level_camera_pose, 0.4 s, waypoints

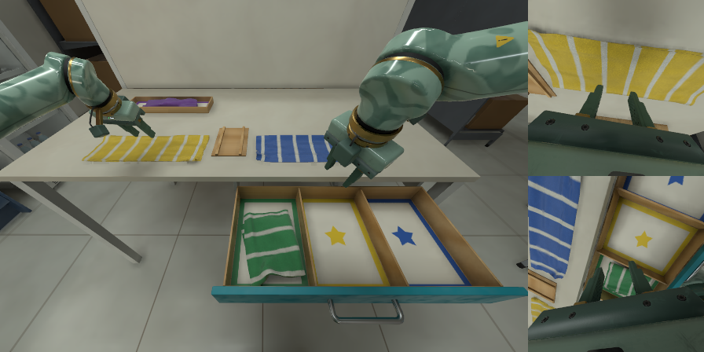R 164 271 275, 0 97 24, 57 20 -80, 44. L -389 313 498, 6 91 41, -99 1 13, 46. Base. Head 0 46. Camera 1191, 0 72 70, 100 0 0
R541568319500597524557520420044 L403578375506591541401501513046 B500500500 E500500

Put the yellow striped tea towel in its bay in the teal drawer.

L400590382500594533400500501046
